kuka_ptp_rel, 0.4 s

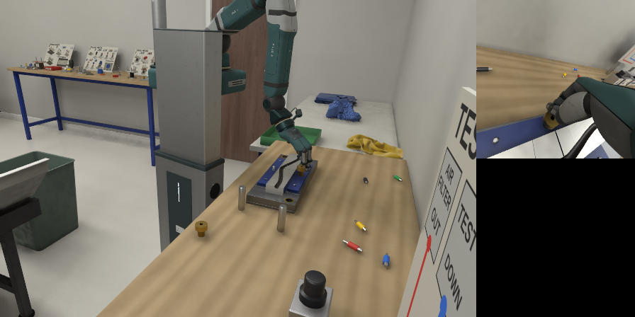R joints 103 53 129 -43 24, -12 -443 75, 22 -15 -96, -53 -85 1, 0, tips 27 53 117, 18 56 126, 7 45 61. Torso joints 850. Base. Camera -973 -834 490, 77 53 -36, 58 -82 4

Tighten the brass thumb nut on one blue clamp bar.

PTP_REL {A1 0.03, A2 -1.93, A3 0.49, A4 1.40, A5 -1.47}
GRIP(32.4)
SET_thumb({thumb_x -6.5, thumb_y -41.5, thumb_z 5.2})
SET_index({index_x -4.6, index_y 40.0, index_z 7.1})
SET_middle({middle_x 0.0, middle_y -1.1, middle_z 7.7})
